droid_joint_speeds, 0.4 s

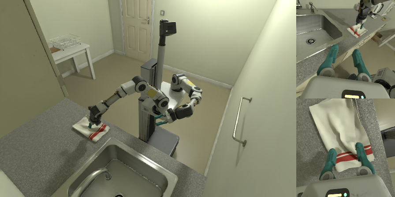R joints 123 35 3 82 152 -54 81, -260 -592 982, -41 1 -91, 10 99 -4, 48. L joints -32 84 103 59 143 -59 -56, 155 -418 1113, -72 -60 -35, -65 76 4, 36. Torso joints 621. Camera 415 -995 1837, -38 66 -65, 85 52 3

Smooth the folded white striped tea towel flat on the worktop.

[0.10, 0.31, 0.04, -0.31, -0.03, 0.01, -0.37, 0.33, 0.00, 0.00, 0.00, 0.00, 0.00, 0.00, 0.00, 0.50, 0.000]
